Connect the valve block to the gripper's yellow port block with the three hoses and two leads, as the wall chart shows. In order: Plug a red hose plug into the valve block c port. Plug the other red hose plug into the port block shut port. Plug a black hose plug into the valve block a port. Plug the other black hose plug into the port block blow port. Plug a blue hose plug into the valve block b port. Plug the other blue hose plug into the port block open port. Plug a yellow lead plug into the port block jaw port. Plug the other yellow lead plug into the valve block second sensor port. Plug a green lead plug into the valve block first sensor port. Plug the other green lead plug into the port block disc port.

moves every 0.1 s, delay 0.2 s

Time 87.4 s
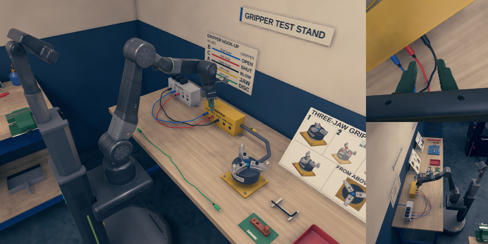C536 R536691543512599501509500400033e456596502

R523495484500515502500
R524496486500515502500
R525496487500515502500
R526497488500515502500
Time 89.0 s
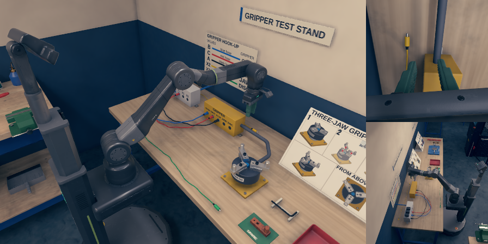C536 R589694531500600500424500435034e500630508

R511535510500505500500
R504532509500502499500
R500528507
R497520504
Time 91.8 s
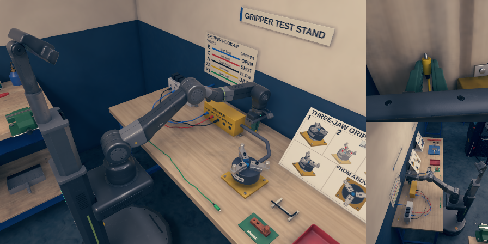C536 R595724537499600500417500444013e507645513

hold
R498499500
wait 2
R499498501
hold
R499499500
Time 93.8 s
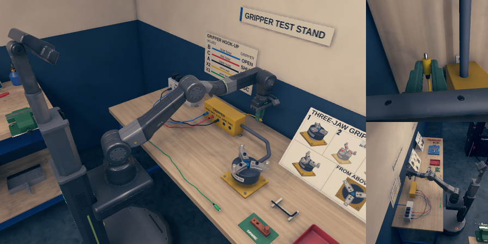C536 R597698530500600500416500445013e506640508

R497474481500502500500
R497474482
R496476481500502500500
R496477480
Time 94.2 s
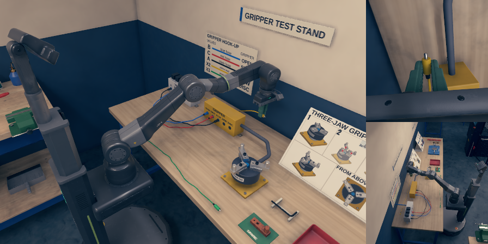C536 R596687522500600501415500447013e506636504

R494476481499501500500
R492476482499502500500
R492475483500502500500
R492475483500502500500
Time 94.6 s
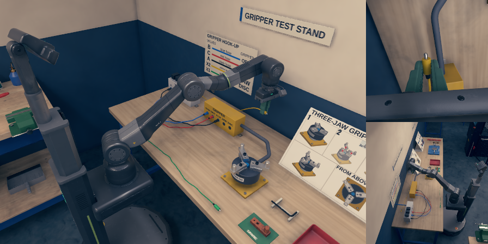C536 R595676513500600500414500449013e504631500

R490477483500502500500
R488479482500502500500
R486480482500502500500
R485480483500502500500
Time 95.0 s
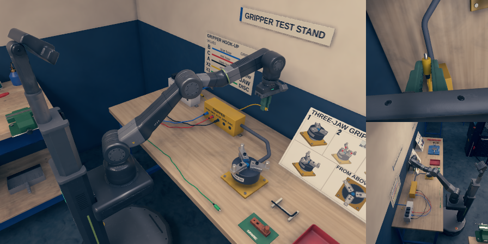C536 R591666506500600500412500452013e500625495

R485481485
R487484487500501500500
R491488490500502500500
R493492493
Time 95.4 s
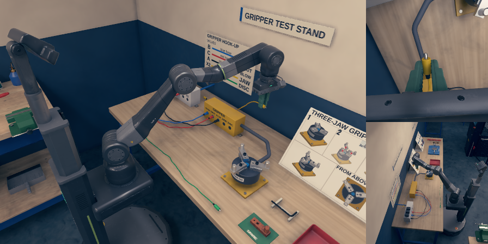C536 R586658498500600500411500454013e495618491

hold
R497498499
hold
hold
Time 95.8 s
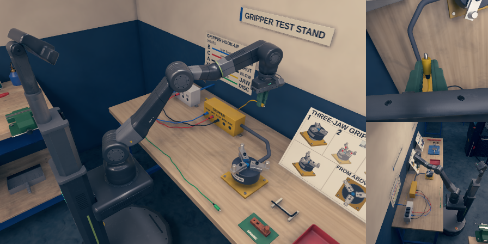C536 R584655496500600500410500455013e493616490

R493494501500500499500
R485489503501499498500
R477483507502499496500
R472480509502499496500
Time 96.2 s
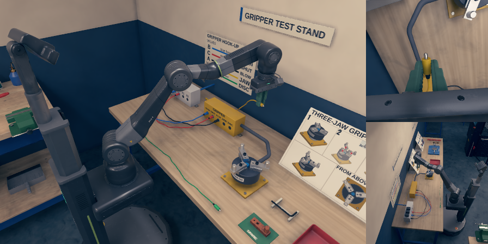C536 R581653496501600501411501455013e489612489

R470478510502498496500
R470479510502498496500
R470479510502498496500
R470480510502499496500
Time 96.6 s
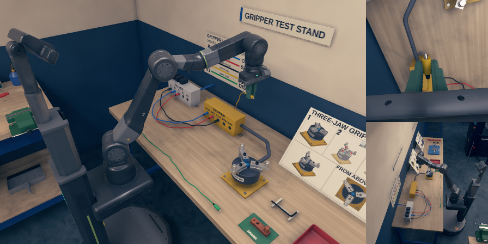C536 R567644501508600505412509453013e473600488

R469481509502499497500
R468482509502498497500
R468483508502498497500
R466484507502499497500
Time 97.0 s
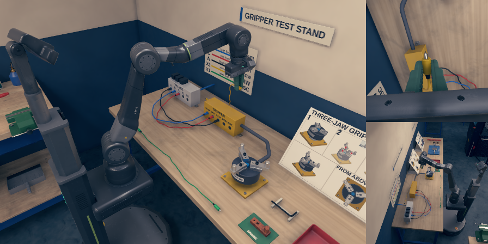C536 R555637505513599507414515451013e457592485

R466484507502499498500
R466485507501498498500
R466487509501498498500
R466488511501498499500
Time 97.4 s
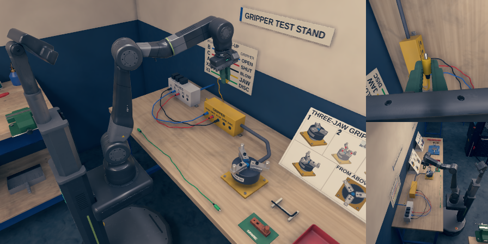C536 R539629508517598510416520449013e442587481

R466489510501498499500
R466490509
R465490508501499499500
R465490508501498499500
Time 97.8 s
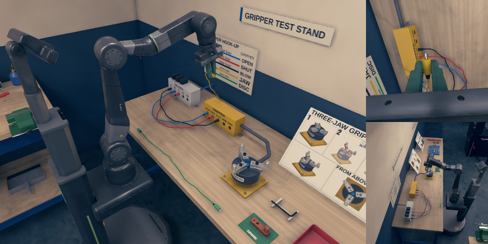C536 R526625512519598512417522448013e429585477

R465490509
R465491510501499500500
R466493510501498500500
R466494510
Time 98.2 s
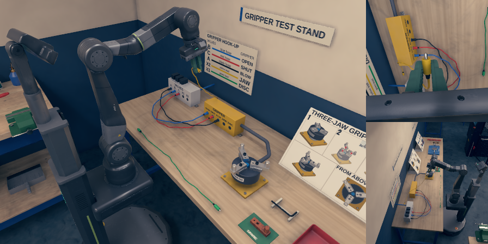C536 R510621517520597513419524447013e417585470

R466494510501499500500
R465495510501498499500
R464496508
R465496508500499500500
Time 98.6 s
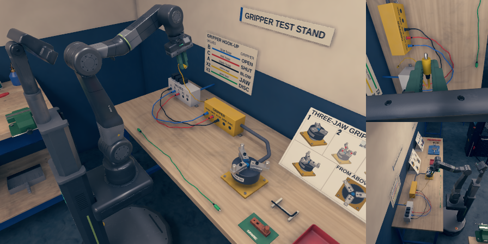C536 R495619521521597514421525445013e409586462

R465495508
R466495508501498500500
R470497507
R475499506
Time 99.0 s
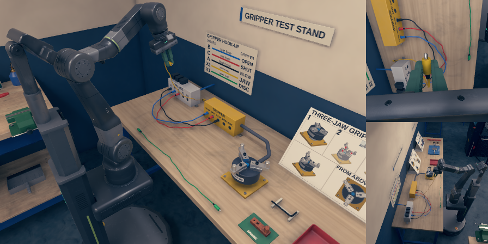C536 R479617525522596515422526443013e406587452

R482499505500499501500
R488499503
R495499502
hold
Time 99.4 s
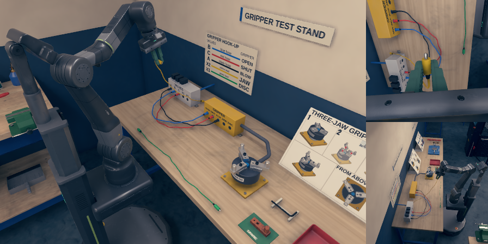C536 R470616527521597516422526443013e407588446

R500500501
hold
hold
hold
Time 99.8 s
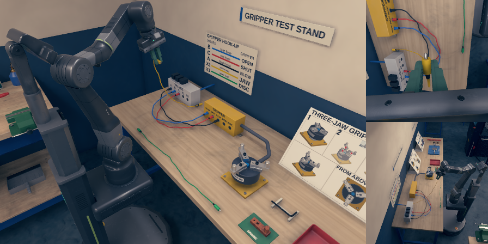C536 R470616527521597516422526443013e408588446

hold
hold
hold
hold
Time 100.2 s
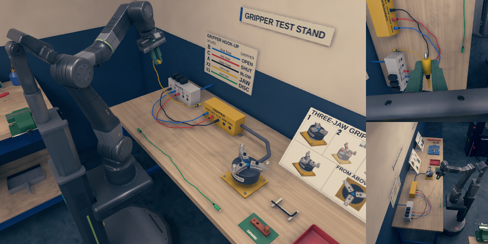C536 R470616527521597516422526443013e408588446

hold
hold
R499500496
R499500495500499500500
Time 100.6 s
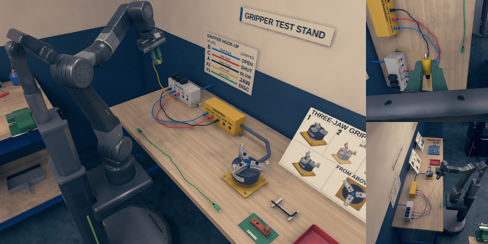C536 R470616527521597516422526443013e408588446

R500499497
hold
hold
hold
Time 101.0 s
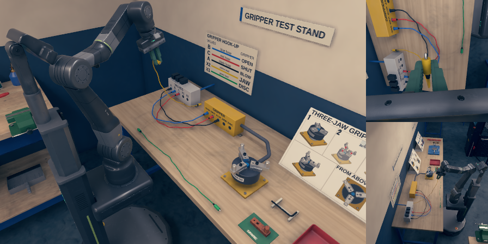C536 R470616525521597516423526442013e407589445

hold
hold
R501501500
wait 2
R501500501
hold
R501499500
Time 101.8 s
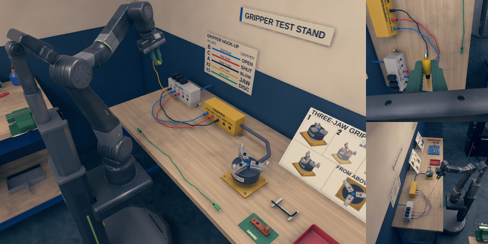C536 R470616525521597516423526442013e407589446

R501495499
R502490499500499499500
R504483498501499498500
R505478497502499498500
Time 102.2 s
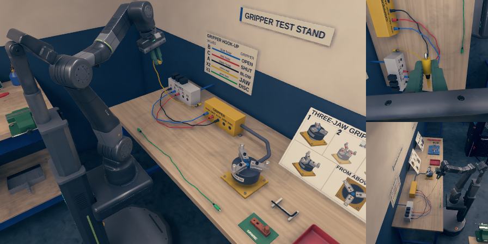C536 R470615525521596516423526442013e407589446

R505476496502498498500
R504476495501498498500
R504476496501498498500
R504477496501498498500
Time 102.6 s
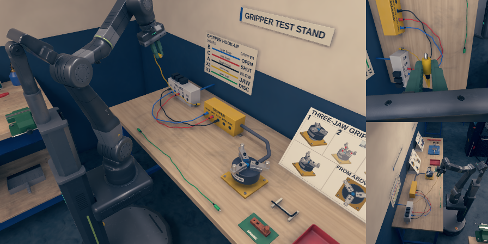C536 R472604523524595519426530440013e407588448

R505477497501498499500
R505477497502498499500
R504481498502499498500
R502484498501499498500
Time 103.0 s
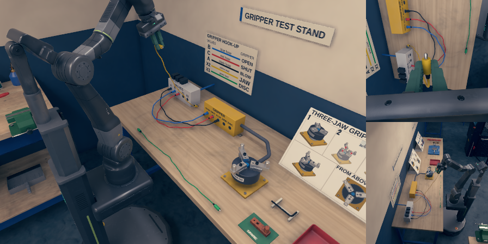C536 R474595522525594521428533439013e407587452

R502488498
R502492499
R501496500
hold
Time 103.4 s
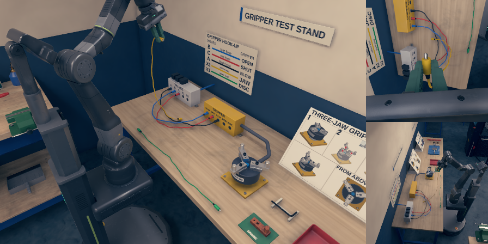C536 R475588521527594523430535438013e408587454

hold
hold
hold
hold
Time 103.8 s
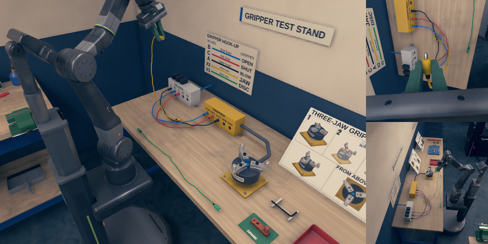C536 R475588521527594523430535438013e408587454

hold
hold
R504499503501499499500
R507497507
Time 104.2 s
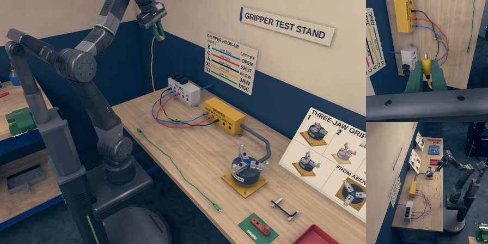C536 R475588521527594523430535438013e408587454

R510497511501500498500
R513498515502500498500
R514498515502499498500
R514499514502499498500
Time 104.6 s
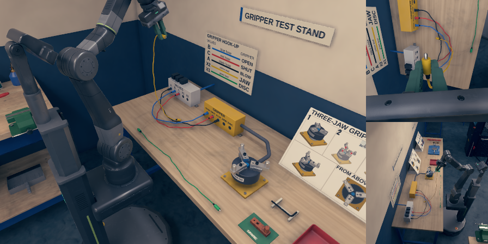C536 R479587525528593525431538438013e410586458

R514500514
R515501515501499499500
R515502515501498499500
R514503514501498499500
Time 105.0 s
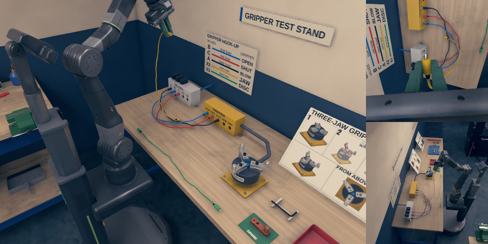C536 R486586532530591527433541438013e414585464

R512504512
R511505509500499499500
R508503506
R505502504501499500500
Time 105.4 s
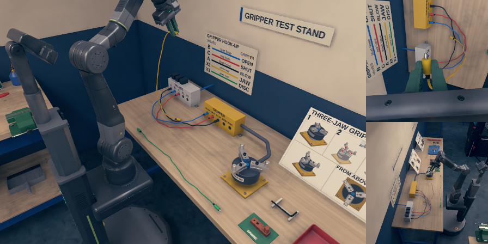C536 R491588537530591529434542437013e417585468

R503501502
hold
R499500500
R499500500
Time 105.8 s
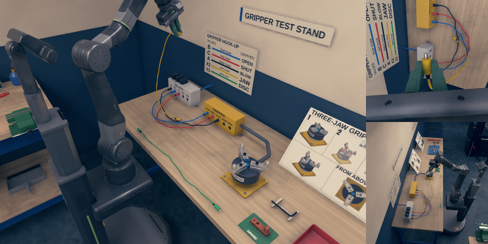C536 R493589539530591530435542437013e417585469

hold
hold
hold
R501496501
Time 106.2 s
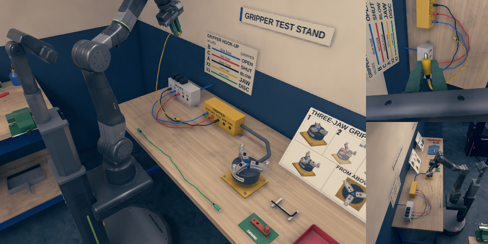C536 R493589539530591530435542437013e417585469

R503491503501500498500
R505487505503500497500
R506485505504501497500
R508484506504501496500
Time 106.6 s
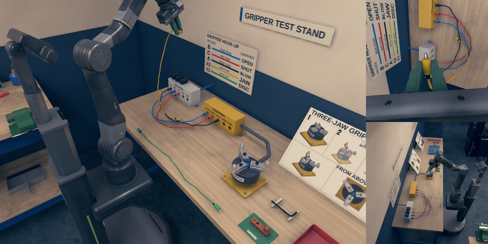C536 R494586540532589532436545438013e418585471

R510485508503500496500
R512487509503500496500
R514490511504501496500
R515493513504501496500
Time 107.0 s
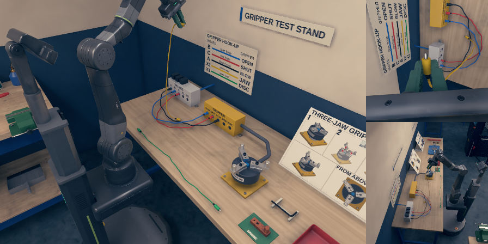C536 R499579544538586536439552441013e421585475

R515496514504501496500
R515498514504501496500
R514498513504501496500
R514498512503501497500
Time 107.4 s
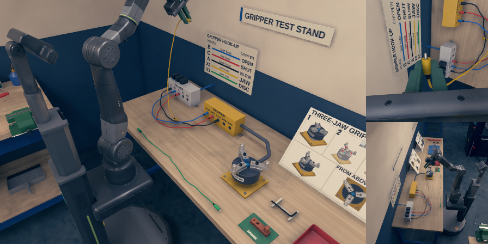C536 R506577551544580541441560445013e424585479

R515498511503501497500
R515499511503501497500
R514499511503501497500
R513500511502501498500
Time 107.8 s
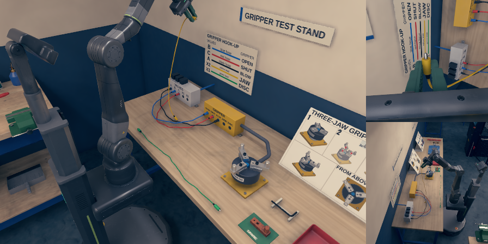C536 R512577555547577543443564448013e427586482

R511499509501501498500
R508499506501500498500
R505499504501500499500
R502499501
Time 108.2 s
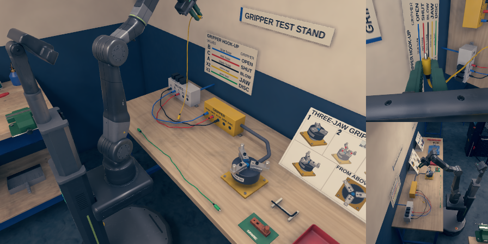C536 R517577560550575544444566450013e430586486

hold
hold
hold
hold
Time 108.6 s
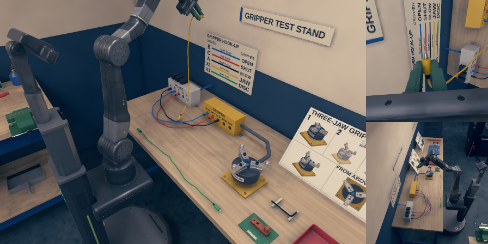C536 R518576560550574544444567451013e431586487

hold
R499499498
hold
hold
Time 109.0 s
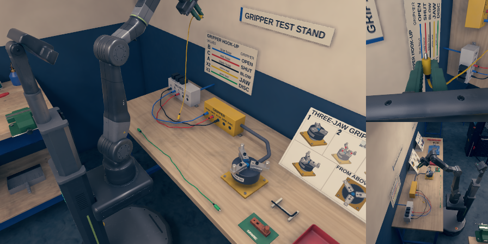C536 R518576560550574544444567451013e431586486

hold
hold
hold
hold
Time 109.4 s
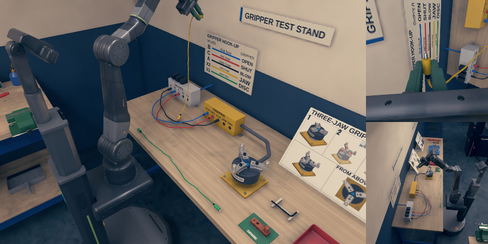C536 R518576560550574544444567451013e431586486

hold
hold
hold
hold
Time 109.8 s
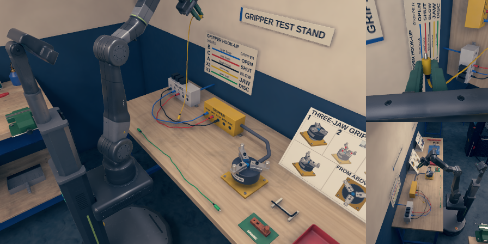C536 R518576560550574544444567451013e431586486

hold
hold
hold
R500498500
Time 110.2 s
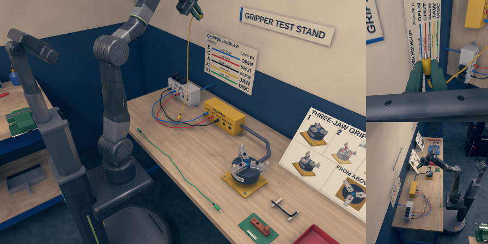C536 R518576560550574544444567451013e431586486

R501496501501500499500
R501495501
R500495500501500499500
R501496500501500499500
R501496500501500499500
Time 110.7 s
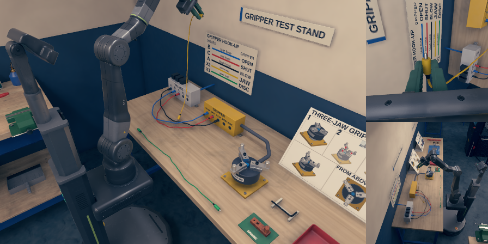C536 R518575561551574545445568451013e431586487

R501496500
R501496500501500499500
R501497500
hold
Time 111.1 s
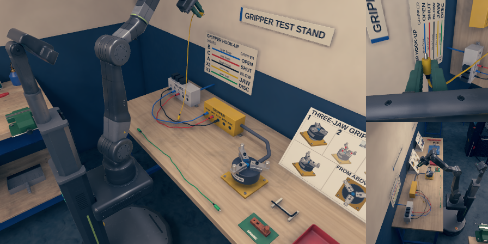C536 R519573561552572546446569452013e432587488

hold
hold
R499498499
R499496500
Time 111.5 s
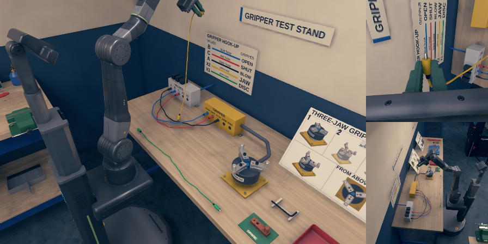C536 R519573561552572546446570452013e432587488

R500496500
R500496500501500499500
R499495499
R498495498
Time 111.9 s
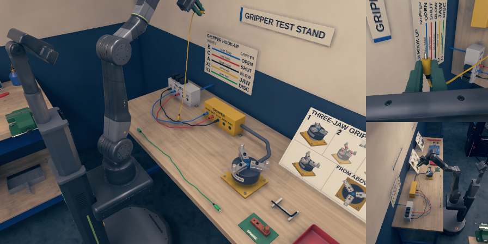C536 R519572561552572546446570453013e432587489

R499496499501500499500
R500495500
R500494499
R500495500
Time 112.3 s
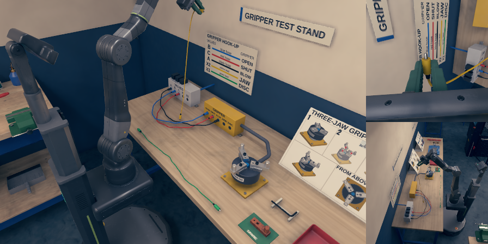C536 R519570561553570547447571454013e433587489

R500496499501500499500
R500497499
R499497498
hold
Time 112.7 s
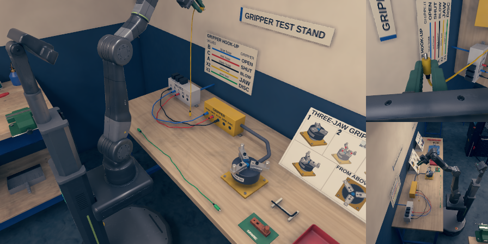C536 R519568561554569548448572454013e433587490

hold
hold
hold
hold
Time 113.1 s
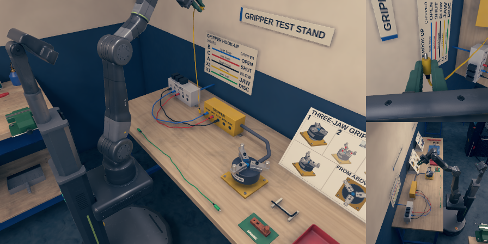C536 R519568561554569548448572454013e433587490

hold
hold
hold
hold
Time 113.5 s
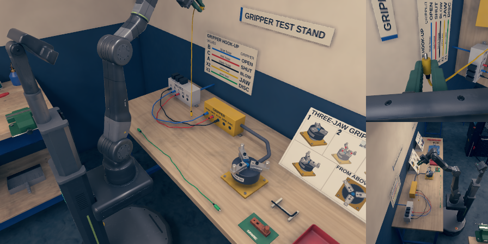C536 R519568561554569548448572454013e433587490

hold
hold
hold
hold
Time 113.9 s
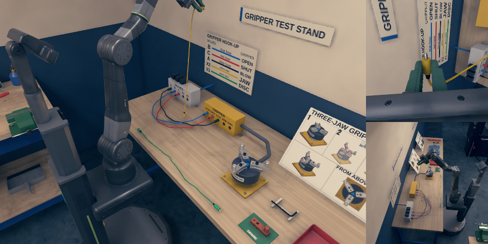C536 R519568561554569548448572454013e433587490

hold
hold
hold
hold
